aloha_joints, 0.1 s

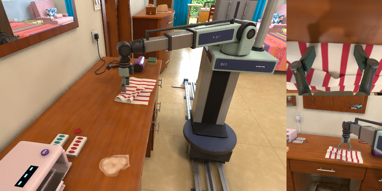R joints 66 85 116 115 0 -85 23, 329 -630 9, 0 0 -100, -100 -2 0, 77. Torso joints 587. Base. Camera 1211 -388 505, -85 -13 -52, -16 99 1
[1.155, 1.482, 0.116, 0.115, 0.004, -1.479, 0.394, 0.81, 0.587, 0.000, 0.000, 0.000]

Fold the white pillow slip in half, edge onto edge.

[1.165, 1.471, 0.090, 0.088, 0.000, -1.472, 0.384, 0.80, 0.587, 0.000, 0.000, 0.000]
